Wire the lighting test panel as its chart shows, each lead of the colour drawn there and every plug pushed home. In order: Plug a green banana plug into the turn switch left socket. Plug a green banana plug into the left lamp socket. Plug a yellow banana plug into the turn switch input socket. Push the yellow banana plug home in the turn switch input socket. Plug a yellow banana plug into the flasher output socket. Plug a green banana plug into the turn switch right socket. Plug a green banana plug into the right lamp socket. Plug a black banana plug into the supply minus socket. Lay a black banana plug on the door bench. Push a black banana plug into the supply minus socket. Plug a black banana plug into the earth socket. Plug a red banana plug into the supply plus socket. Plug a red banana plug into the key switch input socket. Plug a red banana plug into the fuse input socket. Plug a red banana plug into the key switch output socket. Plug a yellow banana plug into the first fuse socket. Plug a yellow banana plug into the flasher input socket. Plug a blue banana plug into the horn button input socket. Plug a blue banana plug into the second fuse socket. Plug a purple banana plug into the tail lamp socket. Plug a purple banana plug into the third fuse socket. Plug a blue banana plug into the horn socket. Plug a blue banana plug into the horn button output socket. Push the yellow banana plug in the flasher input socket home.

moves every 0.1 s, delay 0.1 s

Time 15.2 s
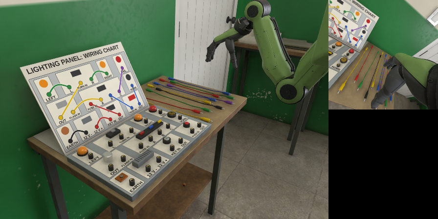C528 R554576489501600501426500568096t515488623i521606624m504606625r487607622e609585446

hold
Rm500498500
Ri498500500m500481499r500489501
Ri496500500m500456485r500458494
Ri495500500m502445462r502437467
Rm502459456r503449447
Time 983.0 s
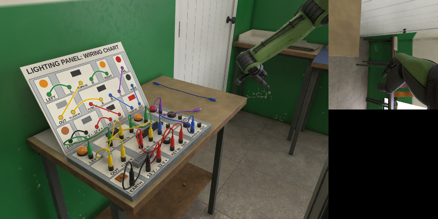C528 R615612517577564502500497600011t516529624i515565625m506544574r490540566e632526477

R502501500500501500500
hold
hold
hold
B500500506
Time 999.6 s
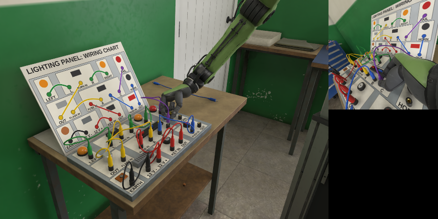C528 R503613446485567428403503523000t516536623i517557625m506545563r490543556e575525467

hold
hold
R500501500
R501502500500501500500
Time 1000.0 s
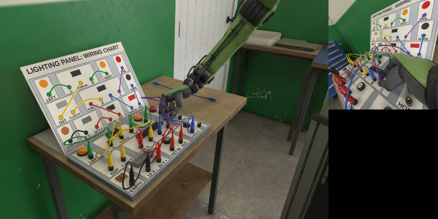C528 R503613446484567428403503523000t516536624i517557625m506545563r490543556e575525467

R501503500
R501504500500501500500
R501505500500502500500t502525489i505474487
R501506500
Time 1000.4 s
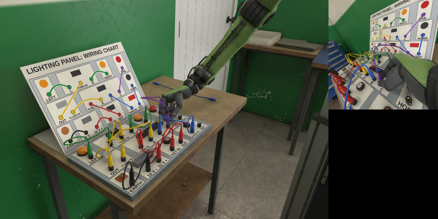C528 R503614446483567428403502525000t517536624i517557625m506545563r490543556e575526466

R502506500
R502507500501502499500
R501506499
R502506499
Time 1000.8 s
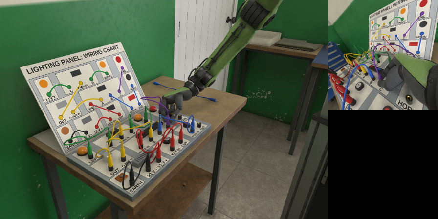C528 R503616446482567428404502526000t517536624i516556625m506545562r490543556e575527464

R502507499500501500500
R502507500500502499500
hold
R502506499
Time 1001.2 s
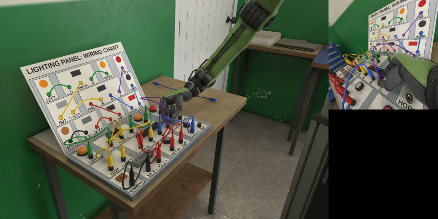C528 R503616446481566428404502527000t518536624i516556625m506545562r490543556e575528463

hold
hold
hold
R501505499501500499500
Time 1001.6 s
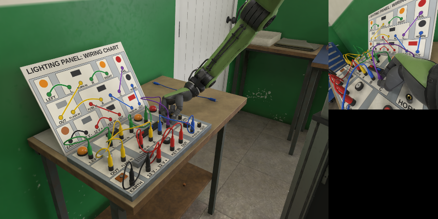C528 R503616446481566428404502527000t519536624i516556625m506545562r490543556e575528463

R501504499
R501503499
R501501499501499499500
R501500499
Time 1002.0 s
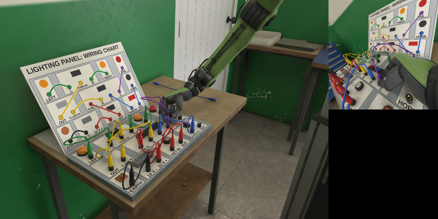C528 R503616446482567428404502527000t518535624i516556625m506545562r490543556e575528464

R501499499
R501498499500499500500
hold
hold
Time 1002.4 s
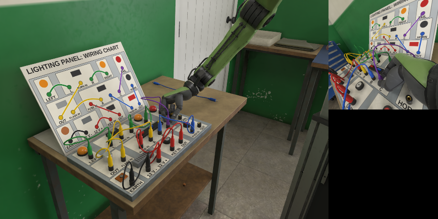C528 R503615446483567428403502525000t517536624i516556625m506545562r490543556e575527465

R501499499
hold
Rt501514496i502486495
Rt501500500i500499500
Rt500498500i500501500
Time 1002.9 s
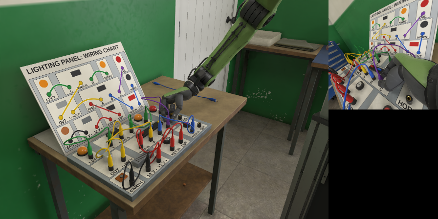C528 R503615446483567428403502525001t517535624i516557625m506545562r490543556e575527465

Rt500497500i500502500
Rt500497499i500503499
Rt500496500i500505500m500500502r500499502
Rt499496500i499505500m500497504r500499505
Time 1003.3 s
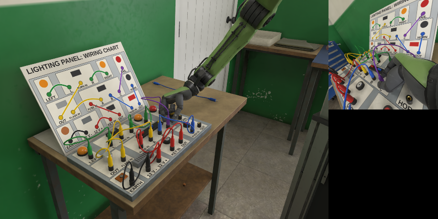C528 R503615446483567428403502525006t517532624i516560625m506545562r490543556e575527465

Rt499497501m500499505r500499505
Rm500499508r500499505
Rr500499505
Rt499500500m500500505r500499504
